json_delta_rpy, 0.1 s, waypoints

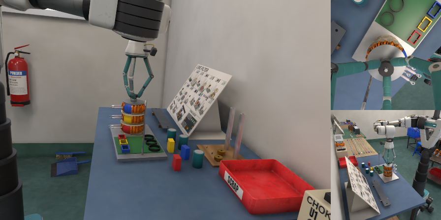R 472 -117 163, 0 0 -100, -98 17 0, 21, tips 0 -16 198, 16 6 199, -14 10 199. Base. Camera 97 -971 373, 50 82 -27, 86 -50 9

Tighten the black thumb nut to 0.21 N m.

{"arm": {"position": {"x": -0.2, "y": -0.8, "z": 0.8}, "rotation": {"roll": 0.1, "pitch": 0.1, "yaw": -12.7}, "grip": 0.03, "thumb": {"thumb_x": 0.0, "thumb_y": 12.9, "thumb_z": -4.0}, "index": {"index_x": -24.5, "index_y": -2.9, "index_z": -8.5}, "middle": {"middle_x": 18.7, "middle_y": -17.0, "middle_z": -9.0}}, "base": {"forward": -0.1, "left": 0.3, "turn_left": 0.0}}
